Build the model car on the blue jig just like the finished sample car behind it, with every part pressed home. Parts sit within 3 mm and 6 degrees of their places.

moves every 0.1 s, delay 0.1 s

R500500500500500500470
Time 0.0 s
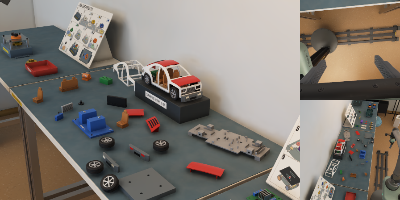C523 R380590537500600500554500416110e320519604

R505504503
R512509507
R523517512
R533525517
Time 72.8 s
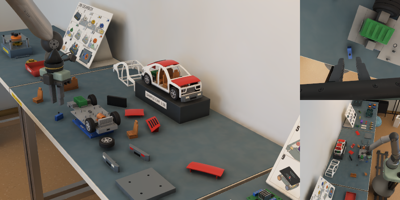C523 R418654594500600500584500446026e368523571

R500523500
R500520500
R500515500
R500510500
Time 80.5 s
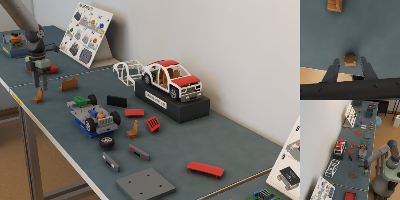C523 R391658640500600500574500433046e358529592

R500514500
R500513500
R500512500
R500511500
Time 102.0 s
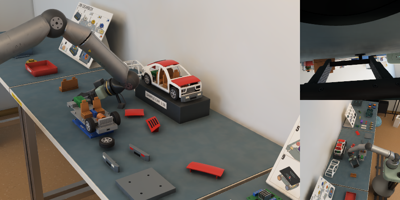C523 R433666636414544527470499405083e419580600

R500502500
R500501500
hold
hold
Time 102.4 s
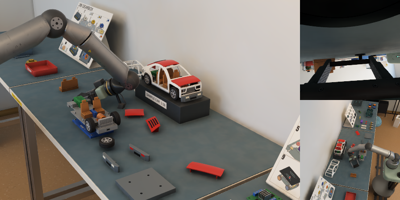C523 R433666636414544527470499405083e419580600

R500490500
R500477499501500498500
R501463494504498495500
R504454488508494490500e483460490
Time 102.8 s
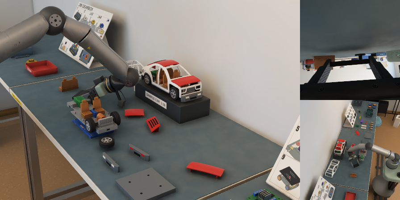C523 R433659636415546527470502405083e416572598

R508457480513490483500e479456486
R509465475517486478500e478456481
R511473471518482475500e478459479
R512478470518480474500
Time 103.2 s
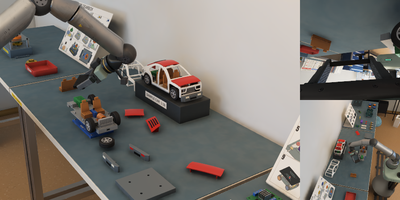C523 R436643628424560526487525404083e409557593

R512481469517478475500
R512482468516477476500
R512483469515475477500
R513485468515473478500
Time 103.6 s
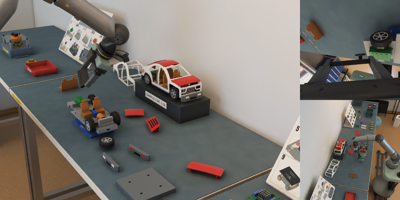C523 R441635614443579523531546417083e399542582

R512488468515472479500
R512490468515471481500
R512492467515470482500
R512494467515470483500
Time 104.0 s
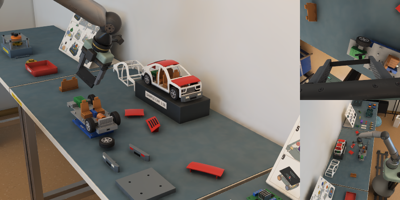C523 R447628598463590523579544458083e390532569

R511496467514469485500
R511499468514469485500
R511502468515469486500
R510505468515469487500
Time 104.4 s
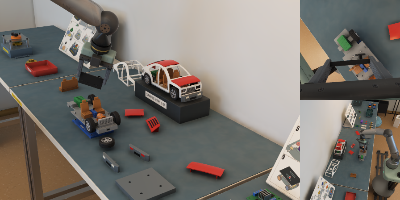C523 R452627585472592528596529502083e389530562

R509514471514472488500
R508523475512476489500e514507488
R505530482508484492500
R503534491504491495500
